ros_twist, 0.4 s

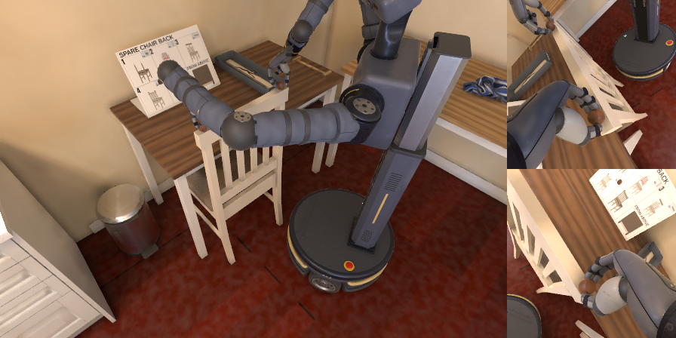R 395 -81 968, -20 0 -98, 98 1 -20, 23, tips 14 27 124, 24 65 125, 6 65 125, -10 42 56, -22 42 51. L 558 262 971, 10 18 -98, 45 87 20, 23, tips 15 -29 124, 24 -67 126, 7 -66 125, -10 -43 56, -22 -42 51. Base. Camera 51 943 1641, 28 -61 -74, -92 -40 -2

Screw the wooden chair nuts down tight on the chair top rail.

right_twist: {linear: {x: -0.001, y: -0.002, z: 0.000}, angular: {x: 0.00, y: 0.01, z: -2.16}}
right_gripper: {position: 0.008}
right_thumb: {thumb_x: 0.000, thumb_y: 0.000, thumb_z: 0.000}
right_index: {index_x: 0.000, index_y: 0.000, index_z: 0.000}
right_middle: {middle_x: 0.000, middle_y: 0.000, middle_z: 0.000}
right_ring: {ring_x: 0.000, ring_y: 0.000, ring_z: 0.000}
right_little: {little_x: 0.000, little_y: 0.000, little_z: 0.000}
left_twist: {linear: {x: -0.001, y: 0.002, z: -0.002}, angular: {x: 0.00, y: 0.00, z: -2.08}}
left_gripper: {position: 0.008}
left_thumb: {thumb_x: 0.000, thumb_y: 0.000, thumb_z: 0.000}
left_index: {index_x: 0.000, index_y: 0.000, index_z: 0.000}
left_middle: {middle_x: 0.000, middle_y: 0.000, middle_z: 0.000}
left_ring: {ring_x: 0.000, ring_y: 0.000, ring_z: 0.000}
left_little: {little_x: 0.000, little_y: 0.000, little_z: 0.000}
cmd_vel: {linear: {x: 0.000, y: 0.000}, angular: {z: 0.000}}
